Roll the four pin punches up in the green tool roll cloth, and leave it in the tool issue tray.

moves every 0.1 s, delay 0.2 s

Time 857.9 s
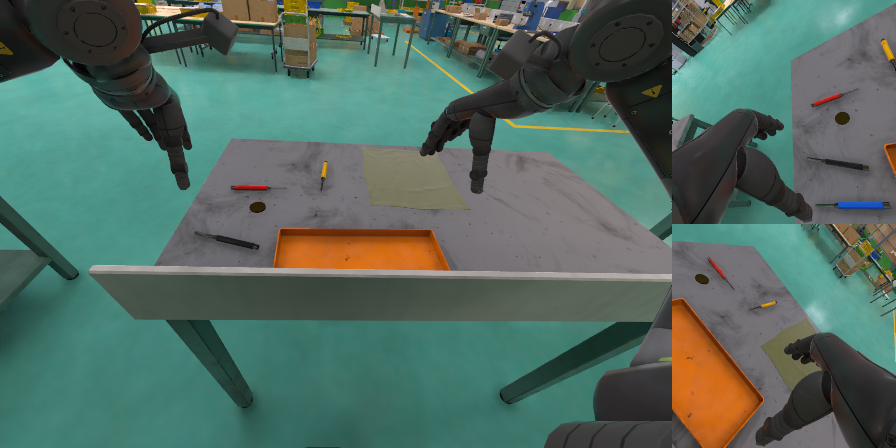C543 R549551342501600500461501592096t515488623i521606624m504606625r487607622l472604602e617546295 L444550336500600499539499408096t515512623i521394624m504394625r487393622l472396602e399521259

Le501502502
hold
hold
hold
hold
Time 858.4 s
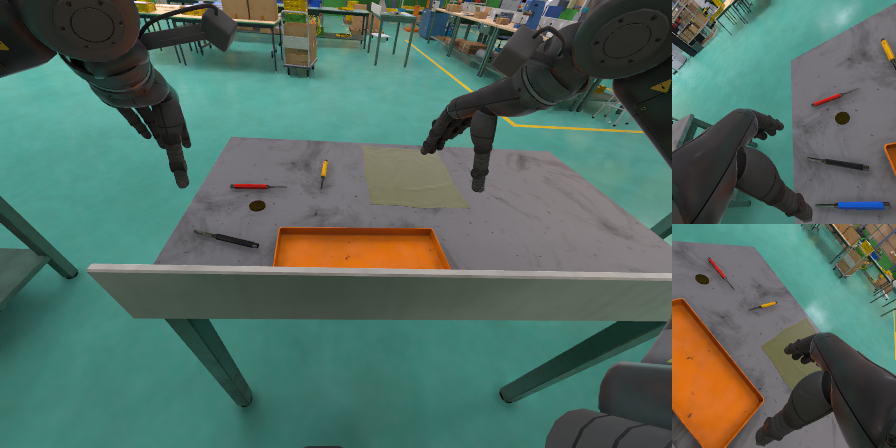C543 R549550341501600500461501592096t515488623i521606624m504606625r487607622l472604602e618543293 L444549336500600498539499408096t515512623i521394624m504394625r487393622l472396602e399521258

Li499500500m500507500r500502500
Li497500500m500533494r500520501l501508504
Li495500500m501555473r501551487l503537506
Li495500500m502550457r502562458l507561486
Lm502527461r502542447l506553460
Lr502515463l505526456
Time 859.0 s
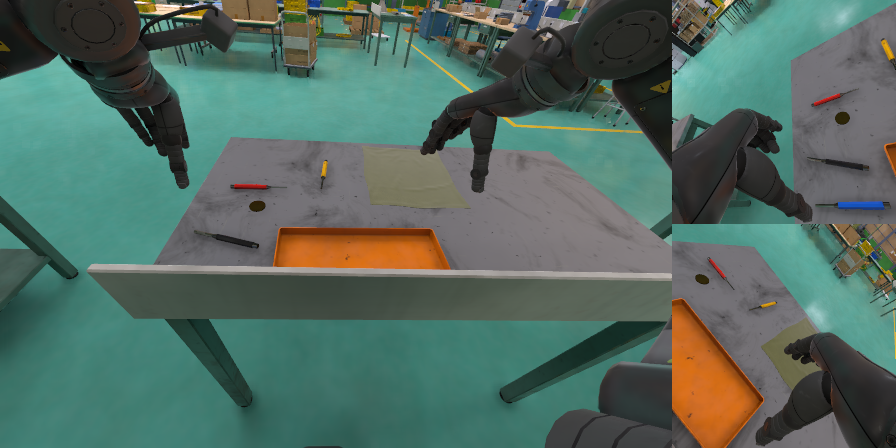C543 R549550341501600500461501592096t515488623i521606624m504606625r487607622l472604602e618543293 L444549336500600498539499408075t515512623i516395624m505448600r488446607l474435607e399521258

Lm500502493r501501486l501504474
Lm500501495l500500492
Lt500499500i500504501r500499496l500499495
L501505498499502500500t500494502i500512502m500500497
L503514496498504499500t500488501i500517497
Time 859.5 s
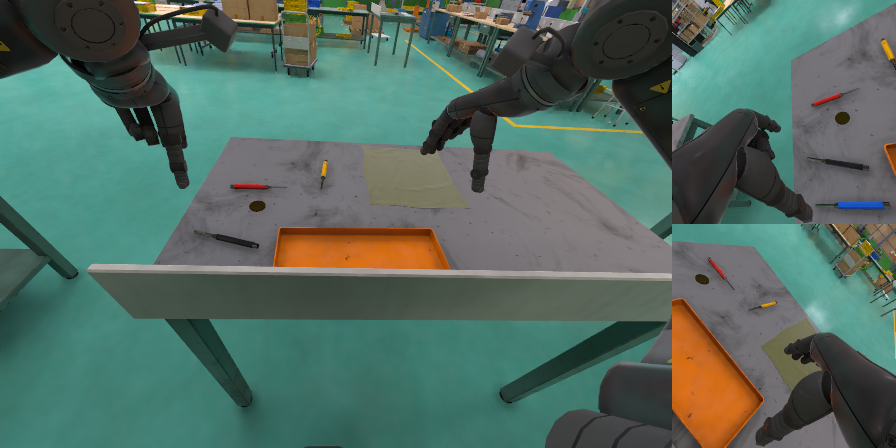C543 R549550341501600500461501592096t515488623i521606624m504606625r487607622l472604602e618543293 L444549336500600498539499408071t515512623i515396624m506457576r490460569l479461563e399521258

L505525494496506499500t500486500i500514494l500500499
L506533492495508498500t500489498i500511488
L507537492494510498500t500491493i501511486
L508538491494511498500t500489486i501511489
L509537492494511499500t500490485i501510495
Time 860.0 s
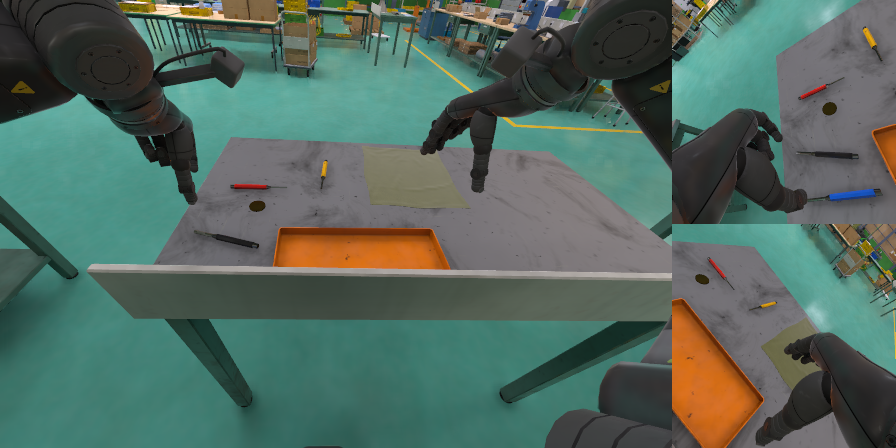C543 R549550341501600500461501592096t515488623i521606624m504606625r487607622l472604602e618543293 L446561334501600492529492405041t515494622i515420613m506456575r490460566l479461560e396527259

L508536492494510499500t501490489i501507499
L507536492494510498500t501489495
L507536491495509498500t500499500i501503499
L506533491496507499500t500502500i500501500
L505529491497506499500t500498499
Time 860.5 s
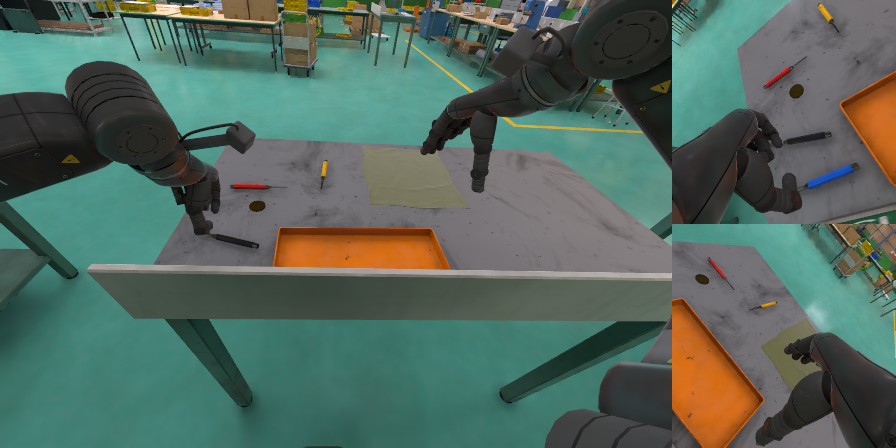C543 R549550341501600500461501592096t515488623i521606624m504606625r487607622l472604602e618543293 L450580330501598482512482402020t516479607i517431608m506456575r490460566l479461560e394537260

L504524491498504499500
L503522492
L502519492500501500500t500498499i500503499m500500499
L501519493t501500500i500499500m501500500
L501517493t501499500i500499500
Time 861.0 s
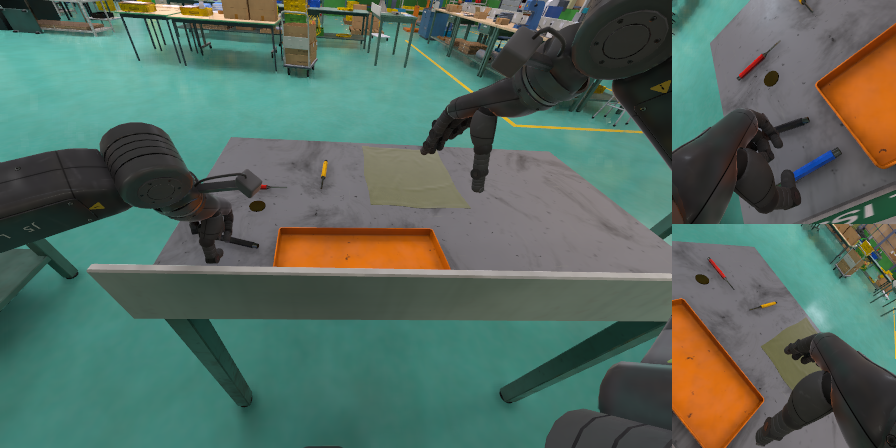C543 R549550341501600500461501592096t515488623i521606624m504606625r487607622l472604602e618543293 L452592326501598478506478403018t516477606i517431608m506456574r490460566l479461560e392543260

L500515492i500499500
L500509494
L499504496m499500500
hold
hold
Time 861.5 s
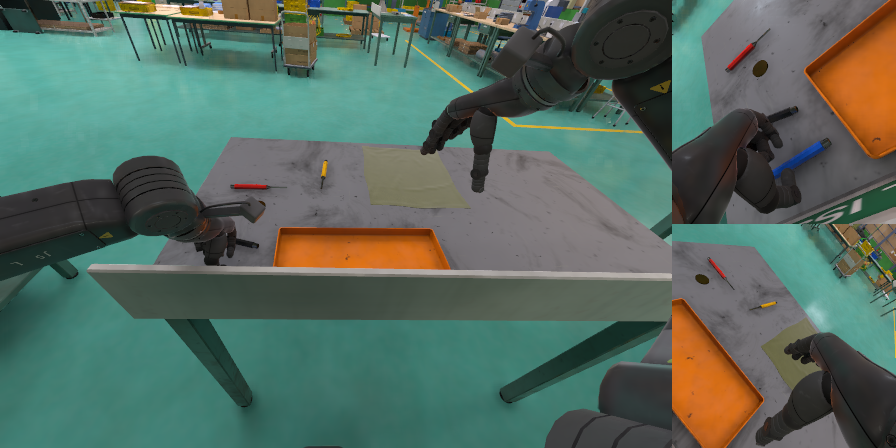C543 R549550341501600500461501592096t515488623i521606624m504606625r487607622l472604602e618543293 L453599324501598478506478402017t517476606i517431608m507456574r490460566l479461560e391547260

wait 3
L499498499
L499498498
hold
hold
L500498499
hold
L500500498t500496500i500504500
L500506496t500495500i500505500
L500512495
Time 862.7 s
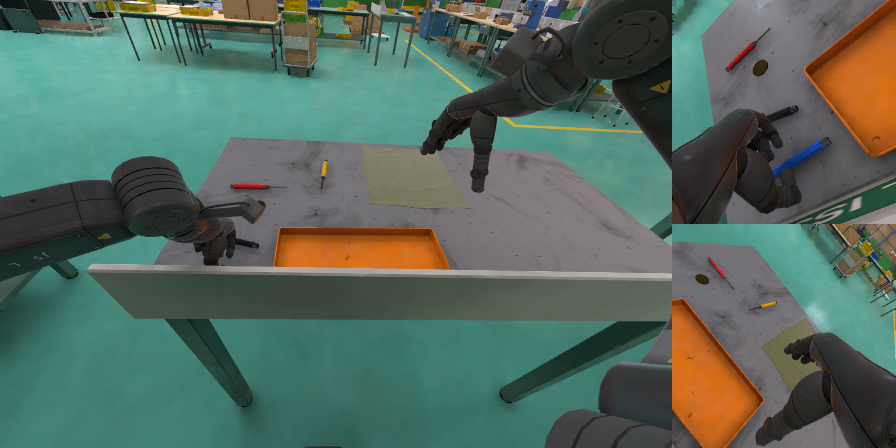C543 R549550341501600500461501592096t515488623i521606624m504606625r487607622l472604602e618543293 L453598324501598478506478403016t517475606i517432608m506457574r490460566l479461560e391546259

L499515496i501505500
L499513497t500498500i501505500
L499507498i501505500
Lt500497500i500505500
Lt500497500i500505500
